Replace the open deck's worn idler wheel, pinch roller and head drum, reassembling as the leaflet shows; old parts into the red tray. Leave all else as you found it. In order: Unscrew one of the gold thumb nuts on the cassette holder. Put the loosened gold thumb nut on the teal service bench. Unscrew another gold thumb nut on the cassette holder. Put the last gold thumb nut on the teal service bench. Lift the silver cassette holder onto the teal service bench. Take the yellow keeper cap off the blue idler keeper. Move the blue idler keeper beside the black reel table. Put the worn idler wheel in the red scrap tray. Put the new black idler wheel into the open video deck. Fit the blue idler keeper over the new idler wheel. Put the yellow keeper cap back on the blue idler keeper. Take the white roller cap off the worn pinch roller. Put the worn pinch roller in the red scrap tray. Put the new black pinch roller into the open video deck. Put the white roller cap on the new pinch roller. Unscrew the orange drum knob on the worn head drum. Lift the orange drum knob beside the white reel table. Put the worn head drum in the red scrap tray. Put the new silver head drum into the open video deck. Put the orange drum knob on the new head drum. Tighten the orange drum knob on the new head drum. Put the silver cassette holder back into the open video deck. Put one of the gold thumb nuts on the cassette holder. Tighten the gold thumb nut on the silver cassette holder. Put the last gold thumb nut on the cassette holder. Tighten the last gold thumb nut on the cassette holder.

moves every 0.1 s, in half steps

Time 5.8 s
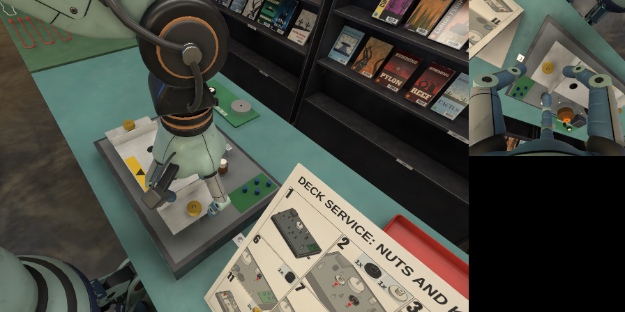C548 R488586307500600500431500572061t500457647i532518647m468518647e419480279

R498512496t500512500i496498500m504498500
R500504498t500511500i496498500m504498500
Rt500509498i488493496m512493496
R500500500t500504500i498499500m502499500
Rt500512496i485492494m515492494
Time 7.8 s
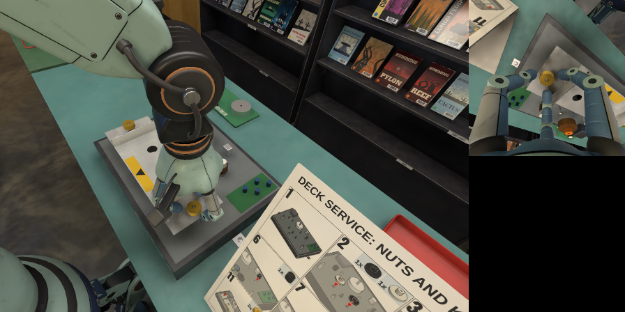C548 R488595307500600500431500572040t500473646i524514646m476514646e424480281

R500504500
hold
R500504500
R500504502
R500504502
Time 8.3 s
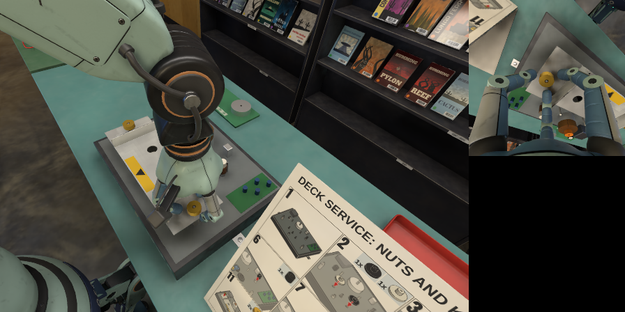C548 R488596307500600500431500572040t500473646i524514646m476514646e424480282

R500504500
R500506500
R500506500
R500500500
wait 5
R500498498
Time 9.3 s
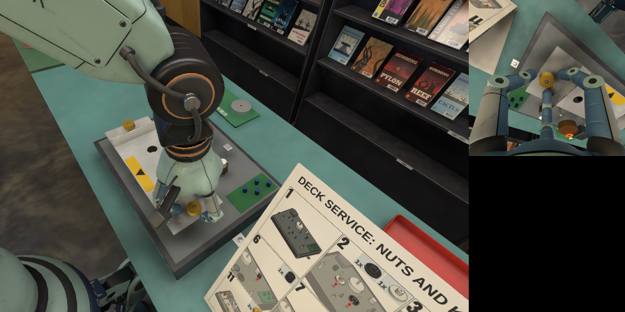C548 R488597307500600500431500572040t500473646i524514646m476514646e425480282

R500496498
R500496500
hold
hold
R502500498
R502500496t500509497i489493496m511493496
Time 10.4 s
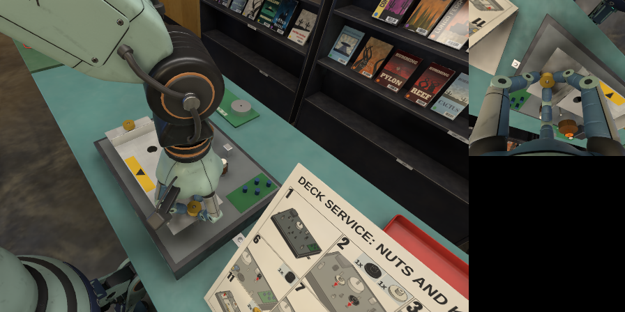C548 R488596306500600500431500572028t500477645i519511645m482510645e424480282

Rt500502500i496498499m504498499
Rt500508497i489494496m511494496
Rt500505500i497498500m503498500
Ri503502501m497502502
Rt500498501i499500500m499501501
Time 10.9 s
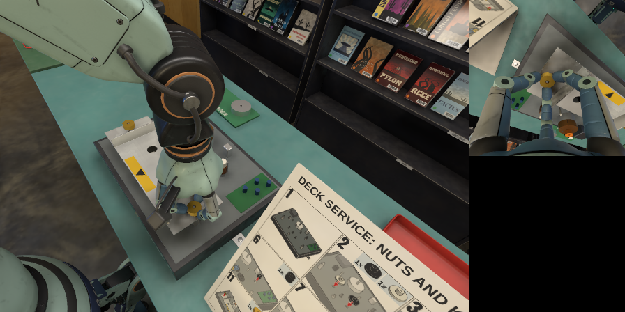C548 R488596306500600500431500572024t500480646i518510646m483510646e424480282

Rt500502498i494497497m505497497
R500502500t500507497i488493495m511494495
Rt500506498i491495497m509495497
Rt500504499i493496498m506497498
Ri492496497m507496497
Rt500505498i491495496
Rm508496496
hold
hold
Ri490495496
Rt500506498m509495496
R500500500
Ri490494495
Rt500506497
hold
hold
hold
Ri489494495m510495495
Rt500507497
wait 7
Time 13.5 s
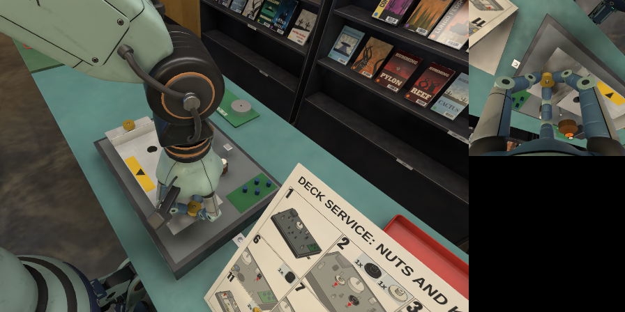C548 R488596306500600500431500572020t500482645i516509646m485508645e424480282

R500500500500492500500
R500500500500480500500
R500500500500472500500
R502500500500470500500
R502500500500468500500
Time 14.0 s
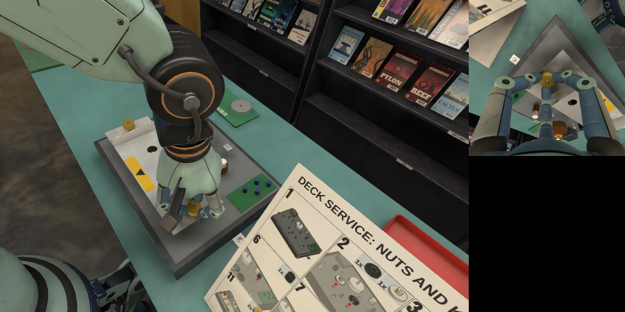C548 R488596306500600500419500558020t500482645i516510646m485507645e424480282

R500500500500470500500
R500500500500470500500i490492494m511496494
R502500500500470500500
R500500500500470500500
R500500500500470500500
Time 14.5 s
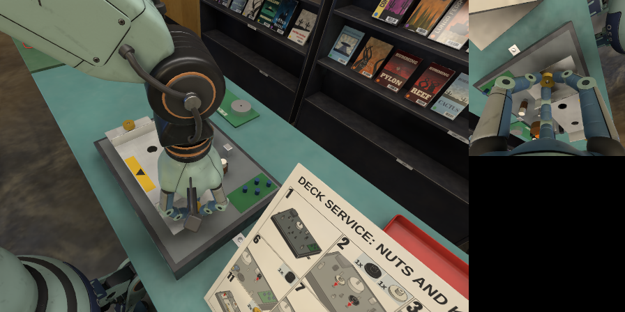C548 R488596307500600500406500533019t500482645i516510646m485506645e424480282

R500500500500468500500i490491494m512498495
R500500500500468498500m513500495
R500500500500474498500i491489494m513502495
Ri492487494m514504495
Rm514506495
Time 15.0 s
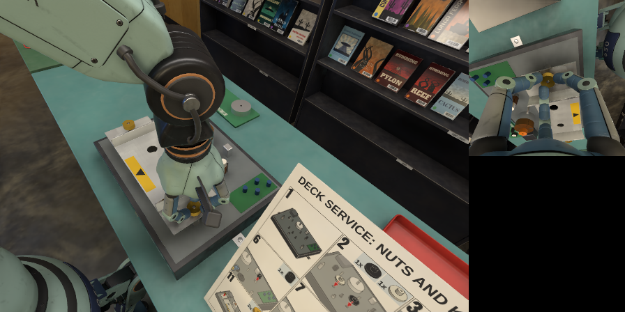C548 R488596307500600501401500512019t500483645i515512646m484503645e424480282

Ri492486494
Rt500505498i493486494m514507495
R500500500500500500500t500502499i495494497m506501498
Rt500499500i499500500m499500500
Rt500498500i501501500m498501500
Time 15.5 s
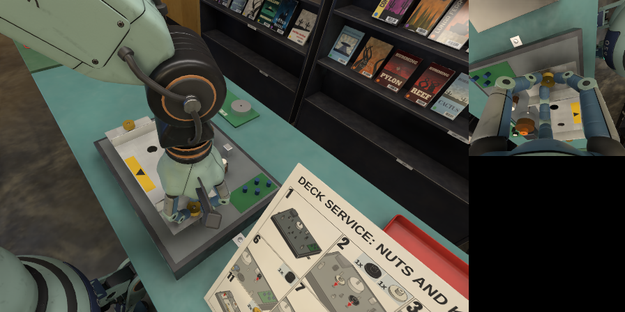C548 R488596307499600501401499513020t500482645i515512646m484503645e424480282

Rt500496500i504502500m496502500
Rt500496500
Rt500498500
Rm496503500
Rm495503500
Rm495504500
Rm494504501
hold
Rm494505502
Rm493506502
hold
Rm492507503
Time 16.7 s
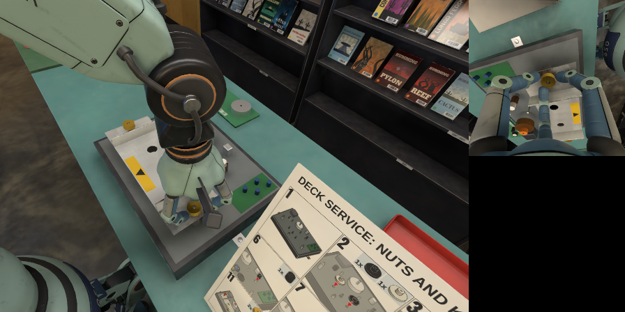C548 R488596306500600501401500512027t500479645i519515646m482503644e424480282

hold
Rm492507504
Rm492508504
Rm491508504
hold
Rm491508503
hold
R496500502m491509503
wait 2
Rm492508503
hold
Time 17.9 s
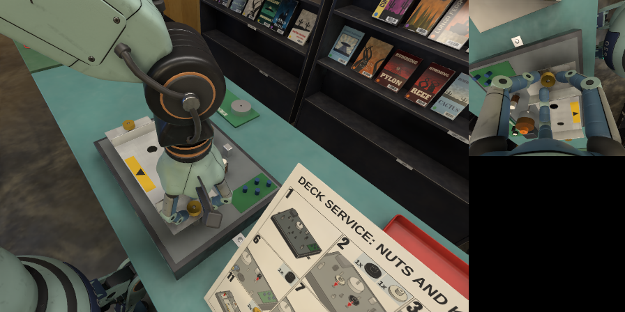C548 R488595306500600502401500512029t500479645i519515646m479506645e423480281

R498504502
R498504502498514500500
R496502502498538500500
R496500502498554500500m493504503
R502500500500480500500m494502502
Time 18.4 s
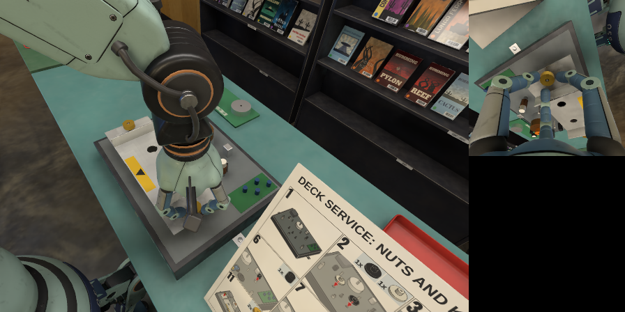C548 R488595307500600502406499533032t500479645i519515646m476509647e423480281

Rm496501501
Rm499502501
Rm500502500
Rm501502500
R498504500500492500500m502501500
R498502502500476500500m502501500
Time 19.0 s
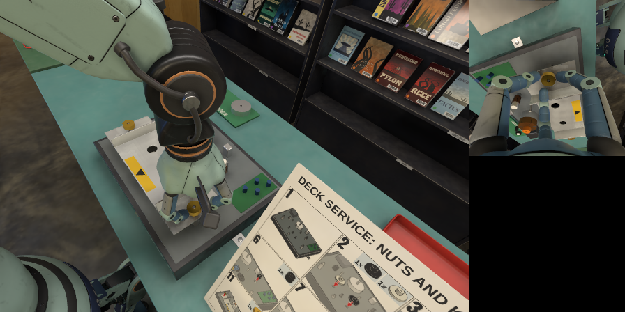C548 R488595306500600502401499514031t500479645i519514646m476507646e423480281

R498502500498466500500m502501500
R500502500498462500500m501502500
R500502502500460500500
R498502502498466500500m500503500
R498502502498482498500
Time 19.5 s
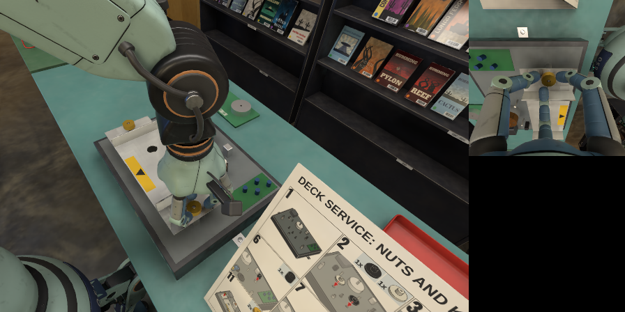C548 R488595307499600501402499481028t500479645i519514646m481504645e424480282

hold
R498502500
Rm497504502
Rm496504502
Rt500502502i498495501m502505503
hold
R500500500t500503501i497496500m503504502
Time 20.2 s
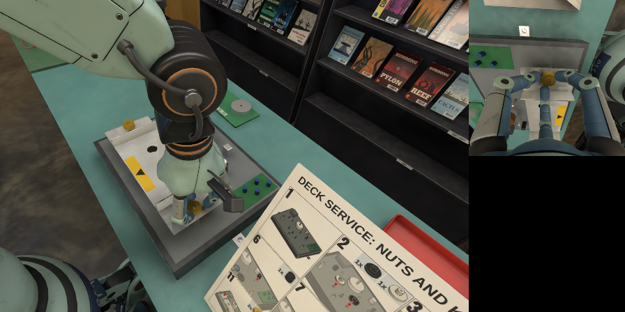C548 R488595307499600501402500479024t500480647i519512647m483506646e424480281

Rt500505500i500499500m504501501
Rt500506500i500499499m505499500
R500502500500500500500t500505500m501501500
R500500500t500502499i496497498m504499498
Rt500505497i491495497m508496496
Ri491495497
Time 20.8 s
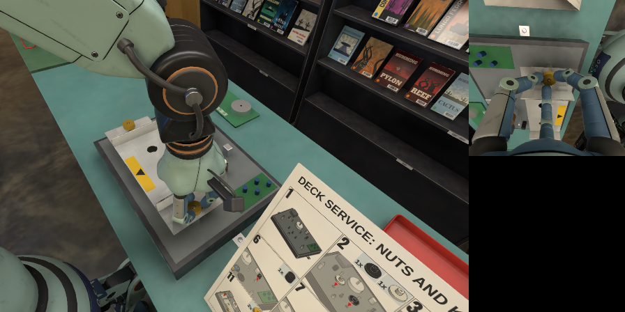C548 R488595307499600501402500479018t500485647i517510646m486507647e424480281

Rt500505497i491495497m508496496
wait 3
R500502500
Rt500502499i492496496m507497497
Rt500503499i492496496m508497497
R502500500i491496496m509496496
Rt500504498i490495495m510496495
